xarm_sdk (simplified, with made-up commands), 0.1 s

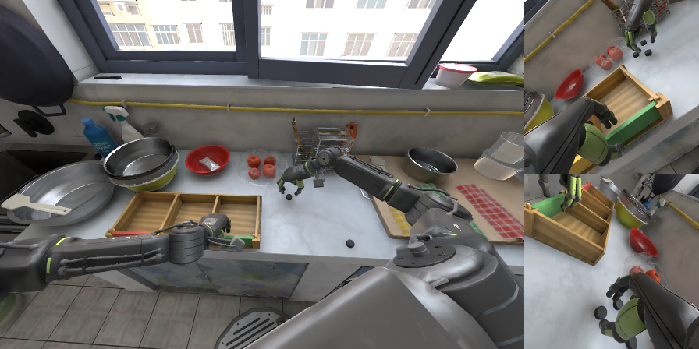R 468 -336 48, 0 1 -100, 68 73 0, 39, tips 15 20 124, 24 74 125, 6 74 125, -10 40 66, -22 39 60. L 384 -31 64, 0 -4 -100, -87 50 -2, 34, tips 15 -22 125, 23 -71 126, 6 -71 126, -10 -41 64, -22 -40 58. Base. Head -25 45. Camera 96 -36 614, 64 -30 -71, -42 -91 0
right.set_servo_cartesian([468.5, -336.3, 47.5, 179.8, -0.4, 137.2])
right.set_gripper_position(350)
right.move_thumb(14.7, 19.8, 124.0)
right.move_index(24.1, 74.2, 125.3)
right.move_middle(6.4, 74.4, 124.8)
right.move_ring(-9.7, 40.4, 66.0)
right.move_little(-21.5, 39.0, 60.1)
left.set_servo_cartesian([384.3, -31.4, 63.8, -178.8, -1.9, -120.0])
left.set_gripper_position(300)
left.move_thumb(15.0, -22.2, 124.6)
left.move_index(23.5, -71.0, 125.7)
left.move_middle(6.3, -71.1, 125.6)
left.move_ring(-10.0, -41.4, 63.9)
left.move_little(-21.9, -39.7, 58.5)
base.move(0.0, 0.0, 0.0)
head.move(-24.9, 45.0)

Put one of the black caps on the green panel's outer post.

right.set_gripper_position(347)
right.move_thumb(14.4, 19.8, 124.1)
right.move_index(24.2, 74.4, 125.3)
right.move_middle(6.3, 74.6, 124.8)
right.move_ring(-9.8, 40.4, 65.3)
right.move_little(-21.4, 39.0, 60.2)
left.set_servo_cartesian([384.8, -30.9, 79.3, -178.8, -1.8, -120.0])
left.set_gripper_position(302)
left.move_thumb(15.1, -22.1, 124.6)
left.move_index(23.9, -70.5, 125.7)
left.move_ring(-10.0, -41.1, 65.3)
left.move_little(-21.6, -39.6, 58.9)
base.move(-0.1, -0.1, 0.0)
